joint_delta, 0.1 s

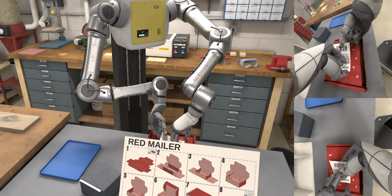R joints 17 30 -62 115 0 -99 -122, 514 -180 942, 87 -8 -48, -48 -32 -82, 1, tips 17 39 133, 18 63 134, 7 49 68, -11 47 60. L joints 74 10 -94 66 105 -47 -42, 569 -119 924, -5 20 -98, 24 95 18, 21, tips 16 -32 134, 25 -70 135, 6 -68 135, -11 -70 131. Torso joints 932. Base. Camera 1245 -740 1568, -76 49 -43, 54 84 -1

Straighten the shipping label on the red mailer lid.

R497505501506501500500499i500497499m500500500r500500500 L494490500480503492491509t499500500i501496501m500486506r500495502 B500500500
